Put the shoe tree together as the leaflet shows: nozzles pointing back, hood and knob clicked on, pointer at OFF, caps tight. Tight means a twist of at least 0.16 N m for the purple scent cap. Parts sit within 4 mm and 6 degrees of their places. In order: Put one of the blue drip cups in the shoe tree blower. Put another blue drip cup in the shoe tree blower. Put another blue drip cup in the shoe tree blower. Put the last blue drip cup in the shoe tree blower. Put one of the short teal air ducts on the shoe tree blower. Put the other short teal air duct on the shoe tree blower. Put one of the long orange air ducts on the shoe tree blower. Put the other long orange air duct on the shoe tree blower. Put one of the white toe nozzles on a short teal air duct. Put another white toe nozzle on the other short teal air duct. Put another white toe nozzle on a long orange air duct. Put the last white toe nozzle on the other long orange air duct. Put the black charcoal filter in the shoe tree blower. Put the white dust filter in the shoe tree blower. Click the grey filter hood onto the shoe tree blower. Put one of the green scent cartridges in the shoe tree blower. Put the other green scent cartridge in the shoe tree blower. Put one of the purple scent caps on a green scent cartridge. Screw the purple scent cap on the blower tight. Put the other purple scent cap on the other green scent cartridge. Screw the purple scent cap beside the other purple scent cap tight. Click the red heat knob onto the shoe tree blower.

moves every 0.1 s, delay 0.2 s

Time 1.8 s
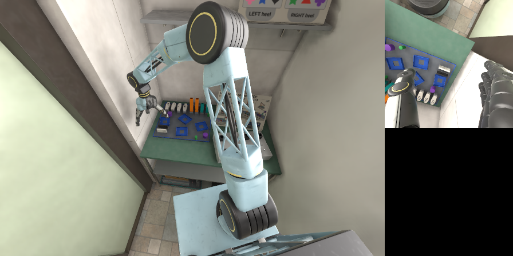C551 R437661401500600500402500478152t500408676i530590678m500590678r470590678e517531342

hold
R505501501t500503500i500497500m500497500r500497500
R513503502t500507500i500493500m500493500r500493500
R526507504t500510500i500490500m500490500r500490500
R538511505t500510499i500490499m500490499r500490499
R548514506t500509499i500490499m500490499r500490499
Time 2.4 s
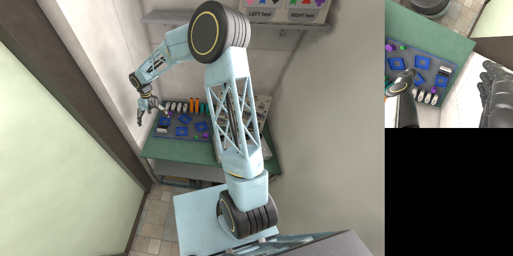C551 R442663402500600500402500478145t500415677i530583679m500583679r470583679e519530342

R555516506t500507500i500496500m500496500r500496500
R558518507t500507500i500496500m500496500r500496500
R558519507t500498501
R557518506t500505502i500492501m500492501r500492501
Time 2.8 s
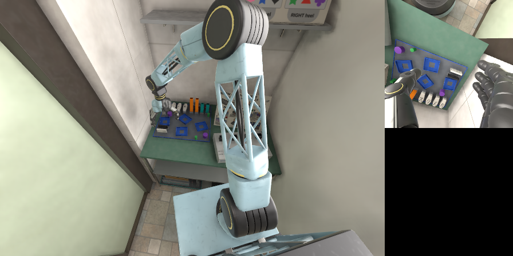C551 R463669404500600500402500478126t500424676i530574678m500574678r470574678e529528341

R558518505t500499499i500498500m500498500r500498500
R555516504t500503499
R550514504t500505500i500498500m500498500r500498500
R540510502t500513502i500493501m500493501r500493501
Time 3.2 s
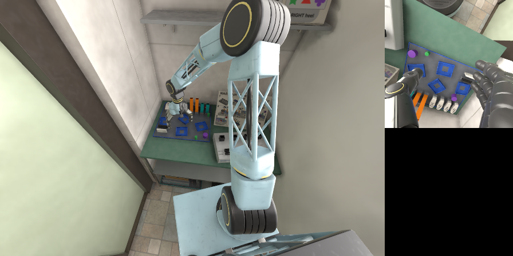C551 R486676406500600500402500478121t500425677i530570678m500570678r470570678e539527342

R528507501t500500499i500501500m500501500r500501500
R516504501t500497499
hold
hold
